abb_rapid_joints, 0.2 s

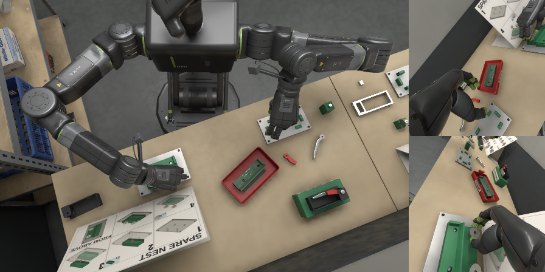R joints 113 40 -99 98 121 -57 -37, 483 -66 55, -1 0 -100, 3 100 0, 21, tips 14 27 124, 24 64 125, 6 64 125, -10 43 56, -22 42 51. L joints 138 75 -80 140 101 -95 62, 330 247 191, 0 0 -100, -100 7 0, 52, tips 15 -13 124, 23 -80 125, 6 -81 125, -10 -41 66, -21 -39 59. Torso joints 179. Base. Camera 574 45 1009, -23 0 -97, -1 100 0
T_ROB_R: MoveAbsJ [113.1,39.6,-99.0,98.4,121.3,-57.2,-36.8], vmax, fine, tool0;
T_ROB_R: g_MoveTo 21.3;
T_ROB_R: Set_thumb [13.8,27.4,123.9];
T_ROB_R: Set_index [23.6,63.7,125.3];
T_ROB_R: Set_middle [6.4,63.8,125.1];
T_ROB_R: Set_ring [-10.0,42.6,55.9];
T_ROB_R: Set_little [-21.6,41.6,51.0];
T_ROB_L: MoveAbsJ [138.4,74.5,-79.7,139.6,100.6,-95.0,62.5], vmax, fine, tool0;
T_ROB_L: g_MoveTo 52.0;
T_ROB_L: Set_thumb [15.2,-13.3,124.4];
T_ROB_L: Set_index [23.2,-80.1,125.4];
T_ROB_L: Set_middle [6.3,-80.5,125.1];
T_ROB_L: Set_ring [-10.3,-40.6,66.4];
T_ROB_L: Set_little [-21.4,-38.8,59.3];
Set_torso [178.7];
Set_base [0.0,0.0,0.0];

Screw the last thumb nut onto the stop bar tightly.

T_ROB_R: MoveAbsJ [120.2,41.8,-106.7,107.0,109.3,-46.7,-8.8], vmax, fine, tool0;
T_ROB_R: g_MoveTo 6.7;
T_ROB_R: Set_thumb [17.3,42.6,119.9];
T_ROB_R: Set_index [22.1,55.1,122.4];
T_ROB_R: Set_middle [6.1,55.6,122.0];
T_ROB_R: Set_ring [-10.6,42.2,56.2];
T_ROB_R: Set_little [-21.0,40.7,51.9];
T_ROB_L: MoveAbsJ [138.7,74.4,-79.6,139.5,100.9,-95.2,62.5], vmax, fine, tool0;
T_ROB_L: g_MoveTo 51.6;
T_ROB_L: Set_thumb [15.2,-12.7,124.4];
T_ROB_L: Set_index [23.3,-80.4,125.4];
T_ROB_L: Set_middle [6.3,-80.7,125.6];
T_ROB_L: Set_ring [-10.3,-40.6,66.5];
T_ROB_L: Set_little [-21.2,-38.8,59.3];
Set_base [-0.1,0.0,0.0];
